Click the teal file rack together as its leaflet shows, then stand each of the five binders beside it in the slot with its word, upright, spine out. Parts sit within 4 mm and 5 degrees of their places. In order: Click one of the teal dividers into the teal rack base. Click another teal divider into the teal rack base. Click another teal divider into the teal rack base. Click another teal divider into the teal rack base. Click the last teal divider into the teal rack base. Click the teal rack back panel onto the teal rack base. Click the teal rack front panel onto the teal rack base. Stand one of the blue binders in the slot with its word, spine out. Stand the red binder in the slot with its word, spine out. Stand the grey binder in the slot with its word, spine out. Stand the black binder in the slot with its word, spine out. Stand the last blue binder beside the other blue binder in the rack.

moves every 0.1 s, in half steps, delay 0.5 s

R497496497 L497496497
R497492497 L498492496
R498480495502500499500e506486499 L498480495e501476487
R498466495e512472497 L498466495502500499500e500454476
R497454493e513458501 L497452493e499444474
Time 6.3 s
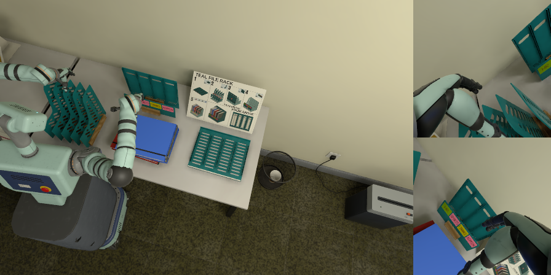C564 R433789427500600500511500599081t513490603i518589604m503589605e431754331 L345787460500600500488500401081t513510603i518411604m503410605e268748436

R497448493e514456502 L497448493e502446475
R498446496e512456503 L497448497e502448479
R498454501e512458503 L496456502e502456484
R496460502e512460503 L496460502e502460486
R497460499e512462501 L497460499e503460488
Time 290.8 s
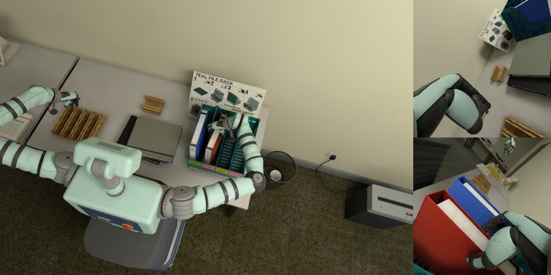C564 R528817410500600500407500537037t512514604i517564605m503563605e562771332 L359791429500600500428500430000t518463568i514460605m506463562e308730351

R501494498t501515497i499493498m500496498
R502492499t503531491i499486495m500492497
R502488499t505541483i499478490m500487495
R501484498t504538484i499477490
Rt504538483i500474489m501484494
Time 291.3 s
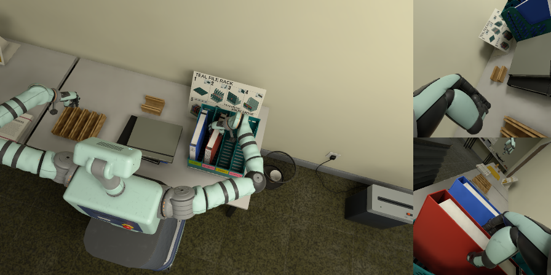C564 R528817410500600500407500537030t512515604i518557605m503557606e562771332 L359791429500600500428500430000t518463568i514460605m506463562e308730351

R499490498
hold
hold
R499490498
hold
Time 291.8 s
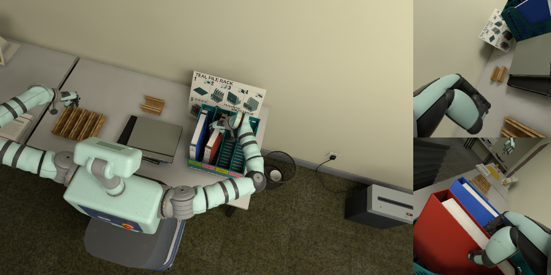C564 R528816410500600500407500537025t513519604i514557605m502557605e562770332 L359791430500600500428500430000t518463568i514460605m506463562e308730351

hold
R499492496
R499490496
R499488498502498499500
R499488498500494500500
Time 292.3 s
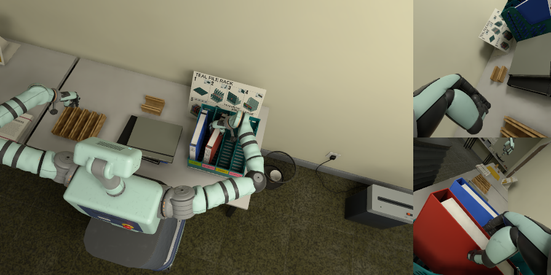C564 R528815410500600500407500537025t513519605i517557605m503557605e562770332 L359791429500600500428500430000t518463568i514460605m506463562e308730351

R499490498500490500500
R500492500500488500500
R500492500499488498500
R500494500499488498500
R498494499500490500500t503538482i500475490
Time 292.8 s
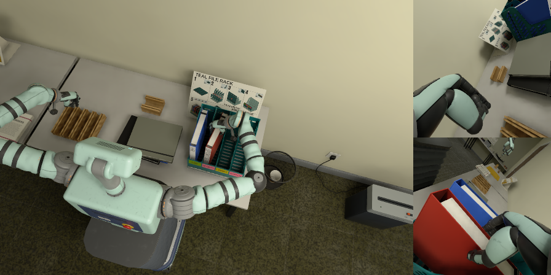C564 R528814410500600501407500536025t513519605i517557605m503557605e562770332 L359791429500600500428500430000t518463568i514460605m506463562e308730351

R497492497500494500500
hold
hold
R499494498
hold
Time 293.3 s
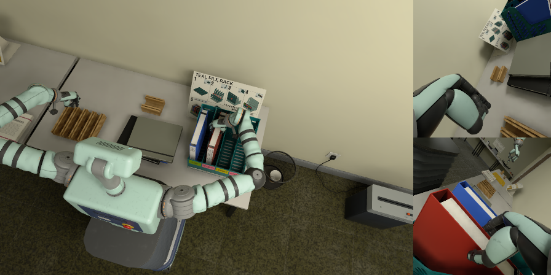C564 R528814411500600500403500526025t513519605i517557605m503557605e561769335 L359791430500600500428500430000t518463568i514460605m506463562e308730351

hold
R501496496500498500500t502538483i502474489
R501498496500496500500
R501500496501496502500
R500500494501494502500
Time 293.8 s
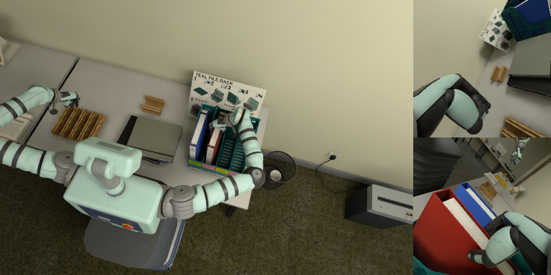C564 R528814410500600500403500524025t513519604i515557605m503557605e561769336 L359791429500600500428500430000t518463568i514460605m506463562e308730351

R500502494
R501504496
R501504498i499476490
R500506500
R500506500
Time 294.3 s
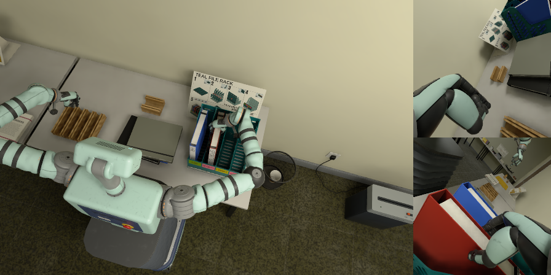C564 R529815410499600500402499521025t511519604i518557605m503557606e561770336 L359791429500600500428500430000t518463568i514460605m506463562e308730351

R502510499t502530489i499481493m500488495
R502510501t500511498i500493499m500496499
Rt500499500i500501500m500501500
Rt499499500i500501500m500501500
Rt498499499i500502499m500502500
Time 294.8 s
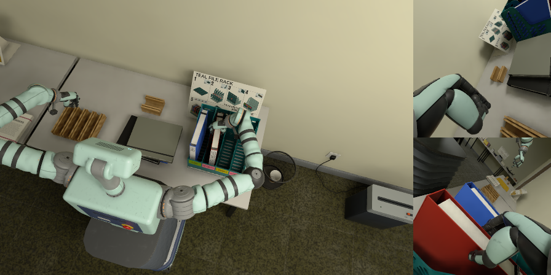C564 R529816409499600500402499520025t511519604i518557605m504557606e561770336 L359791429500600500428500430000t518463568i514460605m506463562e308730351

Rt499499500i500502500m500502500
Rt500495500i500505500m500505500
Rt501492500i500510500m500509500
Rt501495500i500508500
Rt501498500i500504500m500504500
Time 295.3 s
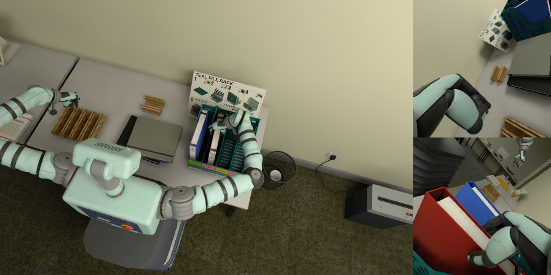C564 R529818410499600500402499520030t512516605i518559606m504559606e560771336 L359791429500600500428500430000t518463568i514460605m506463562e308731352

hold
R500488500t500501500i500499500m500499500
R499476498t500501500
R499462496
R498446494
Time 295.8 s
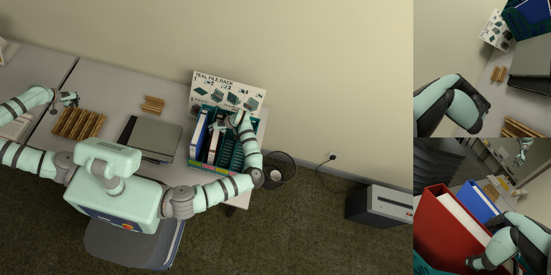C564 R529818410499600500402499520045t512510604i518568605m503567606e560771336 L359791429500600500428500430000t518463568i514460605m506463562e308730351

R498436494
R498432494
R499444498
R498462501
R500480500
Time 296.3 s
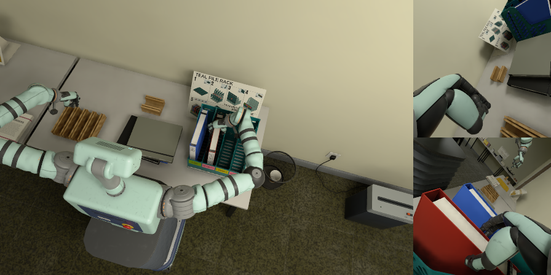C564 R529812410499600500402499520044t513511604i518568605m503568606e561767336 L359791429500600500428500430000t518463568i514460605m506463562e308730351

hold
hold
hold
R497512497t500499500i500501500m500501500
R496528495502500499500
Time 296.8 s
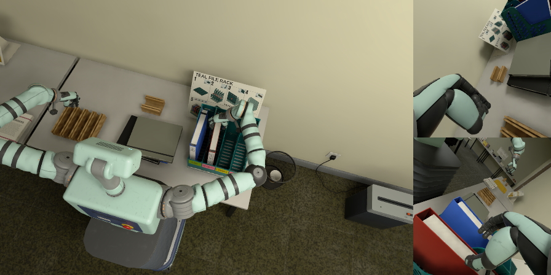C564 R528799409499600500402499520044t513511604i518568605m503568606e561762336 L359791429500600500428500430000t518463568i514460605m506463562e308730351

R499550496
R501564498
R501556498
R501538498
R499526498501498498500
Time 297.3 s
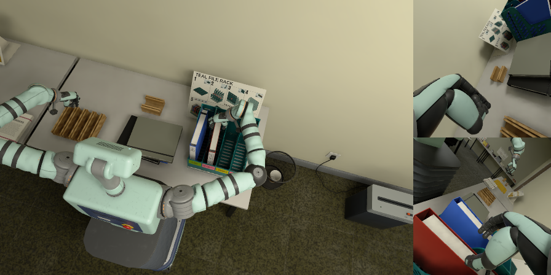C564 R528800409499600500402499520045t512511604i518568605m503568606e561762336 L359791429500600500428500430000t518463568i514460605m506463562e308730351

R497522497
R497512497500500500500
hold
hold
Rt500503500i500497500m500497500
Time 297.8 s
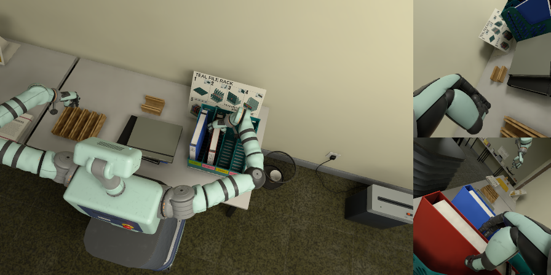C564 R528815409500600500402500520046t512510604i518569605m503568606e561769335 L359791429500600500428500430000t518463568i514460605m506463562e308730351

Rt500505500i500495500m500495500
Rt500505500m500494500
Rt500505500i500495500m500494500
Rt500504500i500495500m500494500
Rt500504500i500494500m500494500
Rt500504500i500494500m500497500
Rt500499500i500494500m500500499
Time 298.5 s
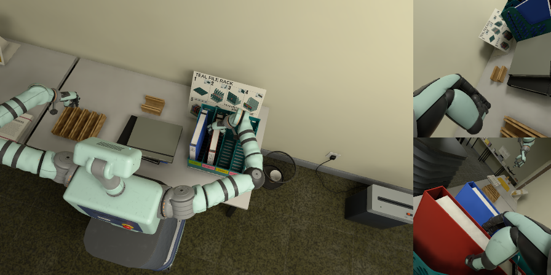C564 R528817409500600500402500520039t513513604i518565605m504565606e561770335 L359791429500600500428500430000t518463568i514460605m506463562e308730351

Rt501508499i499495499m500496499
Rt502524493i499486495m500491497
Rt504537485i499479491m500487495
Rt504539482i499476490m500486494
Rt504539482i499475489m501485494
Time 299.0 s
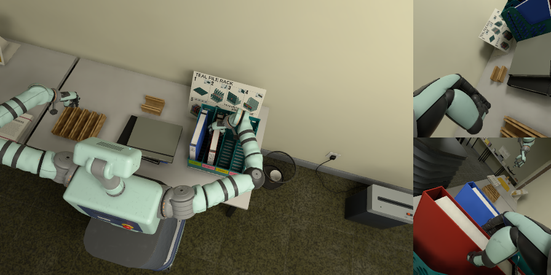C564 R528817409500600500402500520029t513517605i518559606m504559606e561770335 L359791429500600500428500430000t518463568i514460605m506463562e308730351

R501494498
R501492498
R501490498
R501486498
R501486498
R502488499
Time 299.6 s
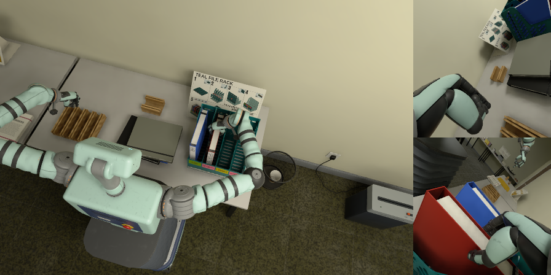C564 R528817409500600500402500519025t513519604i517557605m503557605e561770335 L359791429500600500428500430000t518463568i514460605m506463562e308730351

R504492499
R504490499
hold
hold
Rt506539482i497476490m499484494
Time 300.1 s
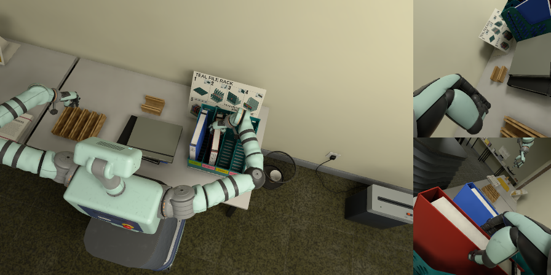C564 R529815409500600500402500520026t512519604i520556605m504558605e561769335 L359791429500600500428500430000t518463568i514460605m506463562e308730351

hold
hold
hold
R499494498500502500500t506535485i493480492m501486494
R499494498500504500500t506531488i493482493m501487495
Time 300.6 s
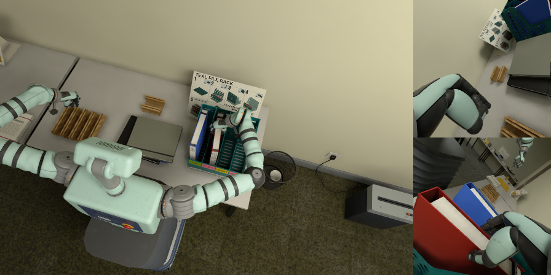C564 R530815410500600500402500520026t512519605i521556605m504558606e561769336 L359791429500600500428500430000t518463568i514460605m506463562e308730351

R499492498500508500500t506529489i494483494m500488495
R499492498500510500500t504527491i497484495m500489496
R499492498500510500500t502525492i498485495m500491497
R500492500500510500500t500524492
R500492500500508500500t500523493i500485495
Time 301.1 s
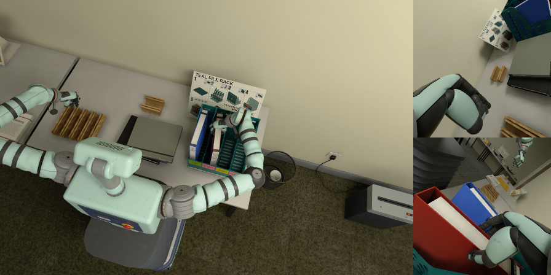C564 R530815410500600500402500521026t513518605i520557605m504557606e561769335 L359791429500600500428500430000t518463568i514460605m506463562e308730351

R499494498500506500500t499523493
Rt499522494i500485496
Ri500486496m501492497
Rt499522493
hold
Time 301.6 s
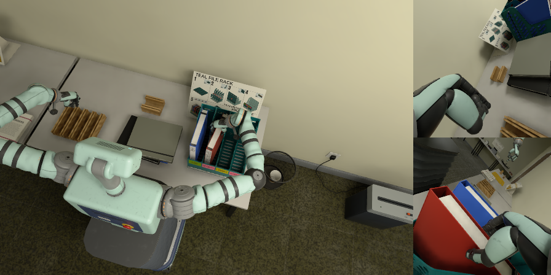C564 R530814410500600500405500530026t516519605i517558605m503557605e561769334 L359791429500600500428500430000t518463568i514460605m506463562e308730351

hold
hold
hold
R497494497500496500500
R496494495500494500500
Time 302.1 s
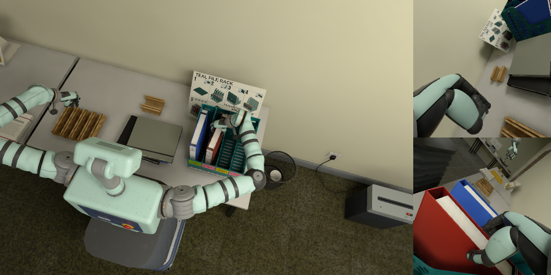C564 R530814410500600500405500531026t514518605i518557605m504557606e562769333 L359791429500600500428500430000t518463568i514460605m506463562e308730351

R496496493500492500500
R496496493500490500500
R496496493501492502500
R496494495501494502500
R496494495500496500500t500521494i499487496
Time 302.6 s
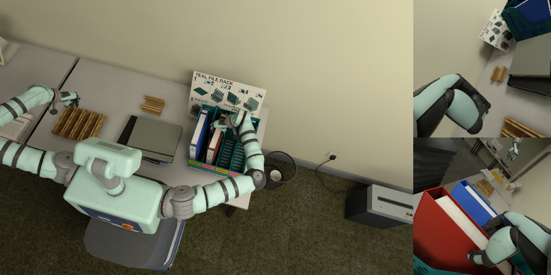C564 R529814410500600500404500529026t514518605i518557605m504557606e561769334 L359791429500600500428500430000t518463568i514460605m506463562e308730351

hold
hold
hold
R500494500
R500494500500502500500
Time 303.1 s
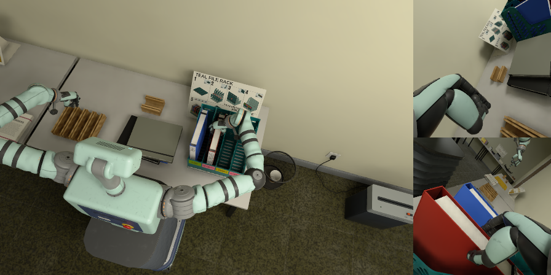C564 R529815409499600500403499522026t514518605i518557605m504557606e561769334 L359791429500600500428500430000t518463568i514460605m506463562e308730351

R501494502
R501496504499502498500
R501498502
R500500500
R499500498
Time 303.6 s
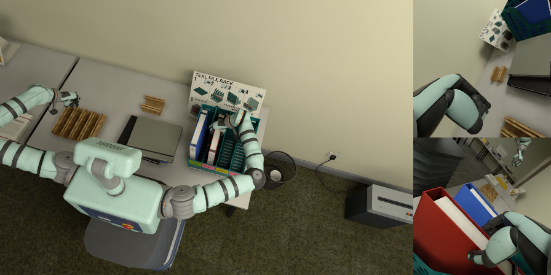C564 R529815409499600500403499523026t513518605i518557605m504557606e561769335 L359791429500600500428500430000t518463568i514460605m506463562e308730351

R501500496
hold
hold
hold
R499494496
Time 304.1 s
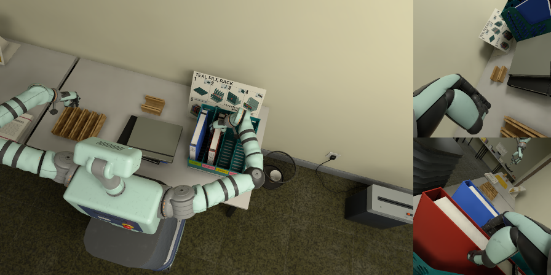C564 R529816410500600499403500524026t513518605i518557605m504557606e561770335 L359791429500600500428500430000t518463568i514460605m506463562e308730351

R501492496
R501490496
R501490496
R501494496
R499498498
R499500498
R499502498t500516496i500490497m500493497
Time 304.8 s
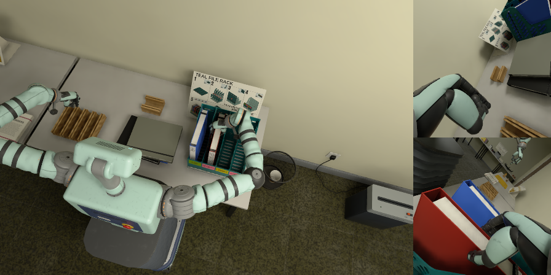C564 R529816410500600499403500524027t513518605i518557605m504557606e561770335 L359791429500600500428500430000t518463568i514460605m506463562e308730351

R499502498t500506499i500497499m500498499
Rt500499500i500501500m500501500
R500500500t500499500i499502500m500501500
Rt499499500i499502500m500502500
Rt499498500i500502500m500503500
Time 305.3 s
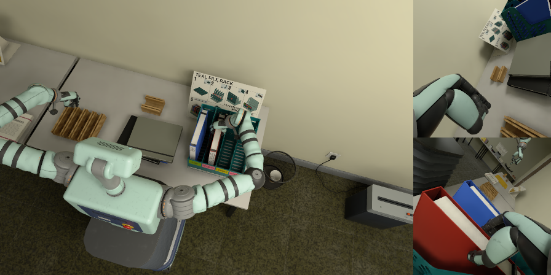C564 R530816409500600499403500524026t513518605i518557605m504557606e561770335 L359791429500600500428500430000t518463568i514460605m506463562e308730351

Rt499495500i500505500m500506500
Rt500493500i500508500m500508500
Rt500496500
Rt500499500
R499496498
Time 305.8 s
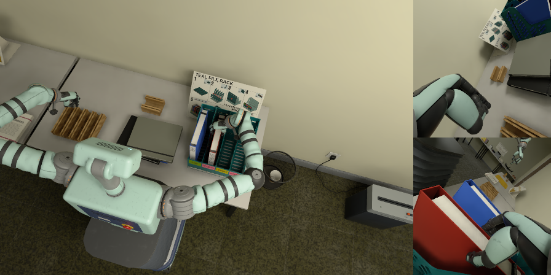C564 R529817410500600499403500524031t513516605i518559605m504559606e561770335 L359791429500600500428500430000t518463568i514460605m506463562e308730352

R499490498
R499480498
R499460498
R498444499
R498434499
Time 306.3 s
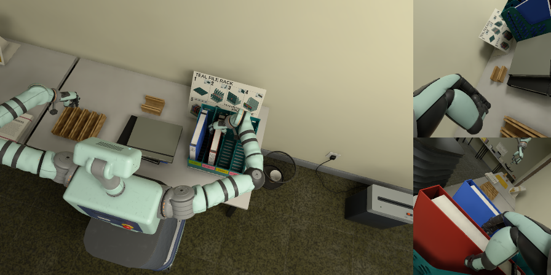C564 R529817410500600499403500524045t513510605i518567605m504568606e561770335 L359791429500600500428500430000t518463568i514460605m506463562e308730351

R498430501
R499444498
R501464498
R501480498
R501492498
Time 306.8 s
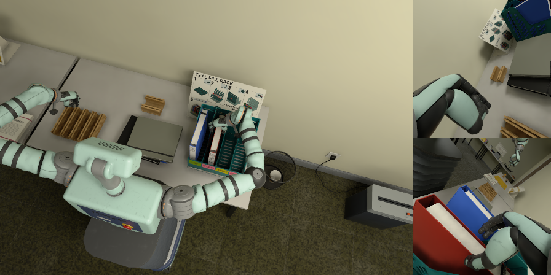C564 R529807410500600500403500524045t513510605i518568605m504568606e561765335 L359791429500600500428500430000t518463568i514460605m506463562e308730351

hold
hold
R497504474i500501500
R492510448
R487518425502500499500
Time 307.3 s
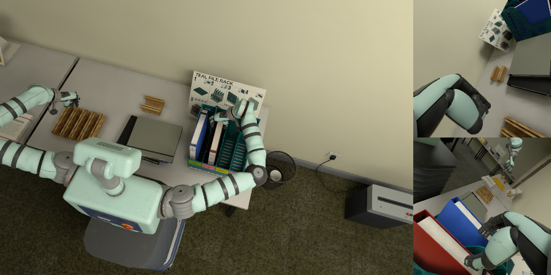C564 R529797410500600500403500524045t513510605i518568605m504568606e561761336 L359791429500600500428500430000t518463568i514460605m506463562e308730351

R483528411
R485546425
R490562451
R493560475
R498550492
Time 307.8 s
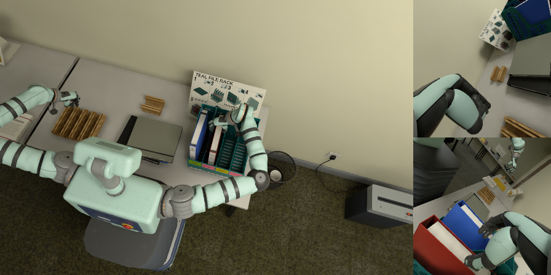C564 R528800400500600500403500524045t513510605i518568605m504568606e564761326 L359791430500600499428500430000t518463568i514460605m506463562e308730351

R499534498
R499520496
hold
hold
Rt500503500i500497500m500497500
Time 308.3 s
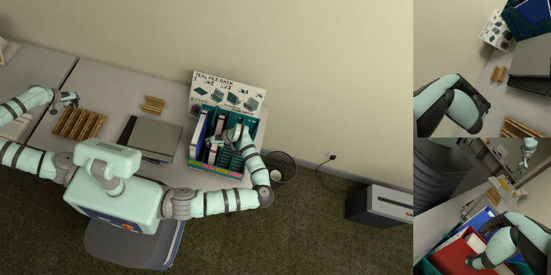C564 R525815389500600500403500524045t513510605i518568605m504568606e566764316 L359791429500600500428500430000t518463568i514460605m506463562e308731352

R499498498t500505500i500495500m500494500
Ri500495500
Rt500505500i500495500m500494500
Rt500505500i500495500m500494500
Ri500495500m500494500
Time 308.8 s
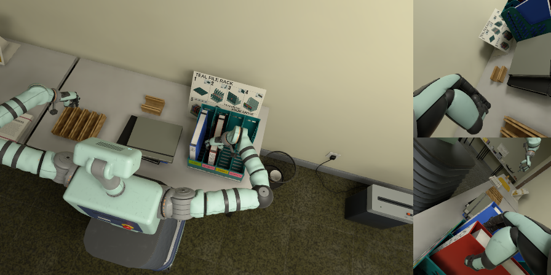C564 R525818388500600500403500524044t513511605i518568605m504568606e566765316 L359791429500600500428500430000t518463568i514460605m506463562e308730351

Rt500505500i500495500m500500499
Rt500500499i500494500
Rt500505499i500497499m500497499
Rt501513497i500493498m500493499
Rt502521494i500489496m500491498
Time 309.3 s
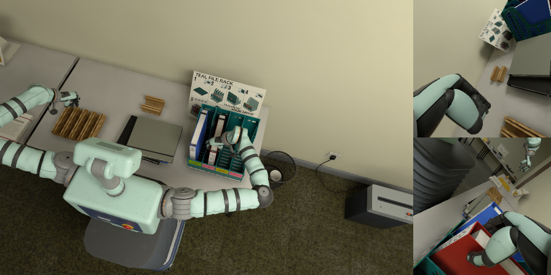C564 R525818388500600500403500524030t513517605i518560605m504559606e566765316 L359791429500600500428500430000t518463568i514460605m506463562e308730351

Rt502522494i499487497
Ri499488496
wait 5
R500494500
R501492504
R500492506498500501500
R500492506496500501500
R500492506498502501500
R497492505498504501500
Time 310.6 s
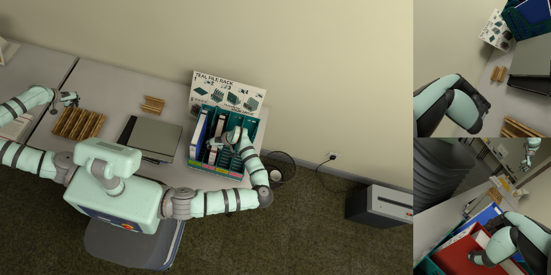C564 R525818388500600500403500524027t513519604i517558605m504558605e566765316 L359791429500600500428500430000t518463568i514460605m506463562e308730351

R495494505500506500500
R495496505
R496498501500502500500
R498502499502502499500
R499504496
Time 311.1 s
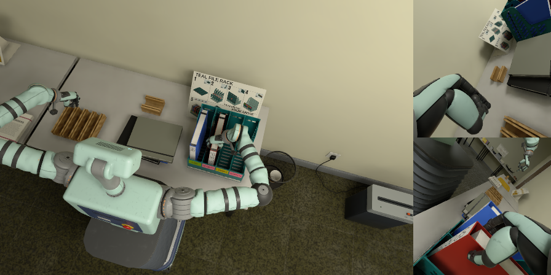C564 R525817390500600498403500524027t513519604i517558605m504558605e566765318 L359791429500600500428500430000t518463568i514460605m506463562e308730351

R500504494
R500506492502500499500
R500506494504500499500t501521494i500488497m500491497
hold
hold
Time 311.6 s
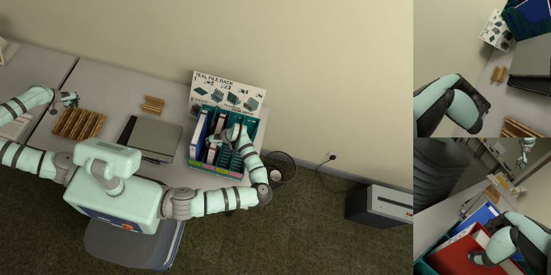C564 R524817391500600499404500527027t513519604i517558605m504558605e565766318 L359791429500600500428500430000t518463568i514460605m506463562e308730352

R502500499
hold
hold
hold
R501500504
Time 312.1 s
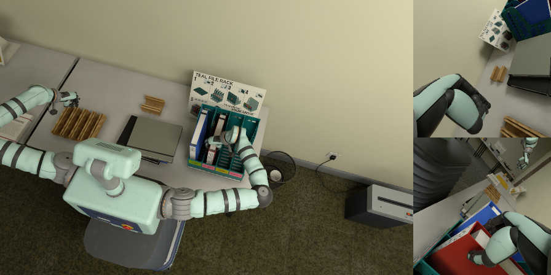C564 R523818390500600500404500527027t513519604i518558605m504558605e566766317 L359791429500600500428500430000t518463568i514460605m506463562e308731352

R502498506
R504498505
R504500505
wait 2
Rt499521494
hold
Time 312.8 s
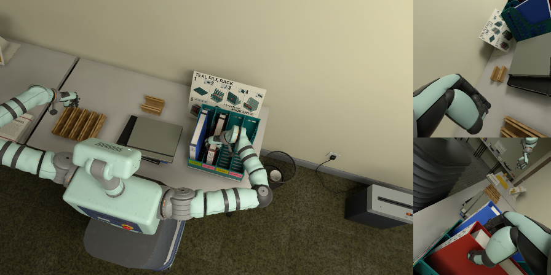C564 R523818390500600500404500527027t514519604i518558605m504558605e566766317 L359791429500600500428500430000t518463568i514460605m506463562e308731352

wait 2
R503502503
R504504505
R504504505
R504504505
Rt499515497i499491498m500493498
Rt500505499i500497499m500498499
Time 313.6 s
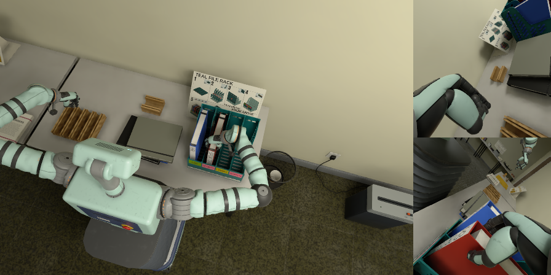C564 R523817390500600500404500527026t513519604i518558605m504558605e566766317 L359791429500600500428500430000t518463568i514460605m506463562e308731352

Rt500499500i500501500m500501500
Ri500501500
Rt499498500i500502500m500502500
Rt499498500i500502500m500502500
Rt499495500i500506500m500507500
Rt499495500i500507500m500507500
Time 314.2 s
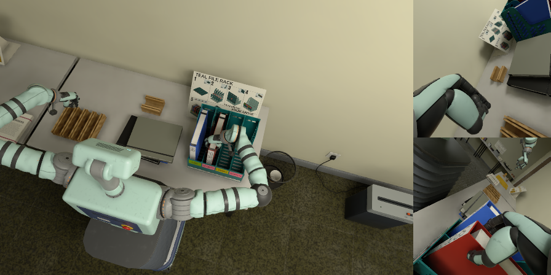C564 R523817391500600500404500527028t514518604i518558605m504558605e565766318 L358791429500600500428500430000t518463568i514460605m506463562e308731352

hold
hold
hold
hold
R499496498
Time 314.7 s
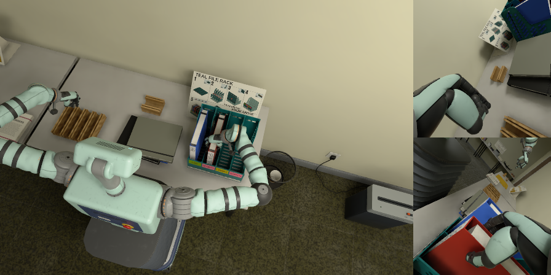C564 R524818392500600500404500527035t514515605i518562605m504562605e565766318 L359791430500600500428500430000t518463568i514460605m506463562e308730351

R499488498
R499478498
R499462498
R499444498
R500432500
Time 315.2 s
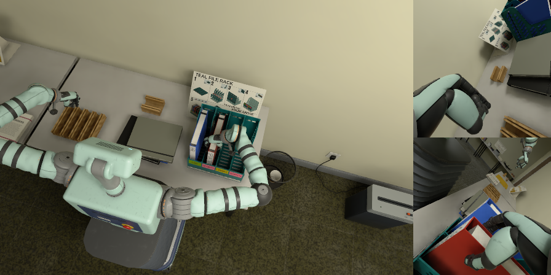C564 R524818392500600500404500527044t513511605i518567605m504568605e565766318 L359791429500600500428500430000t518463568i514460605m506463562e308730351

R502430499
R502444499
R502460499
R501476498
hold
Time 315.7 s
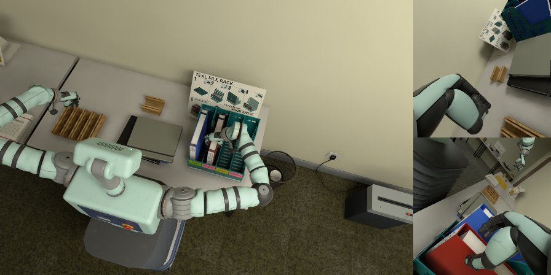C564 R524808392500600501404500527044t513511605i518567605m504568605e566761318 L359791429500600500428500430000t518463568i514460605m506463562e308730351

R499498498
hold
hold
B497493500
B493481500
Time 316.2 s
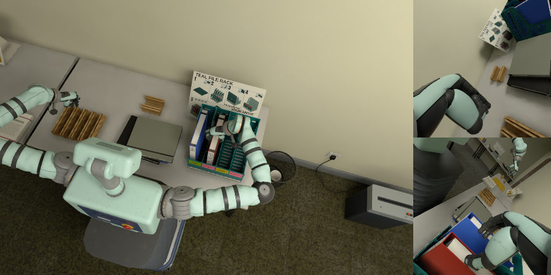C564 R524797392500600501404500527044t513511605i518567605m504568605e565758318 L359791429500600500428500430000t518463568i514460605m506463562e308730351

B489468499
B485457499
B482449499
B481446499
B481447499
B482451499
